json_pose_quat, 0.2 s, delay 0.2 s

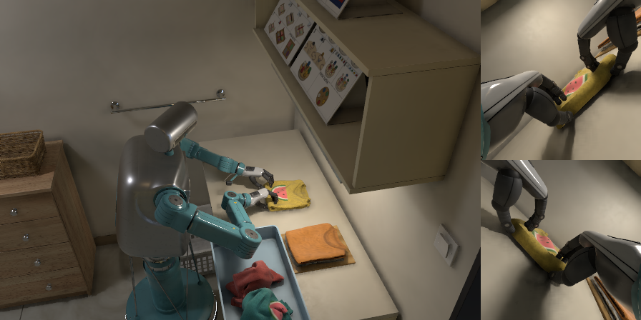R 524 16 28, 56 13 -82, 80 18 57, 25, tips 15 26 124, 21 66 125, 4 66 126. L 534 134 30, 54 -18 -82, -78 26 -57, 26, tips 15 -26 124, 21 -66 125, 4 -67 125. Base. Camera 179 -1420 1378, 12 79 -60, 98 -17 -3
{"right": {"position": [0.524, 0.016, 0.028], "rotation": [0.187, 0.598, 0.743, 0.235], "gripper": 0.025, "thumb": [0.015, 0.026, 0.124], "index": [0.021, 0.066, 0.125], "middle": [0.004, 0.066, 0.126]}, "left": {"position": [0.534, 0.134, 0.030], "rotation": [0.172, -0.558, 0.775, -0.242], "gripper": 0.026, "thumb": [0.015, -0.026, 0.124], "index": [0.021, -0.066, 0.125], "middle": [0.004, -0.067, 0.125]}, "base": [0.000, 0.000, 0.000]}

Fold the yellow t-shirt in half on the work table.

{"right": {"position": [0.526, 0.016, 0.024], "gripper": 0.011, "thumb": [0.016, 0.032, 0.124], "index": [0.021, 0.058, 0.126], "middle": [0.004, 0.058, 0.126]}, "left": {"position": [0.537, 0.134, 0.027], "gripper": 0.013, "thumb": [0.015, -0.032, 0.124], "index": [0.021, -0.059, 0.125], "middle": [0.004, -0.059, 0.126]}}
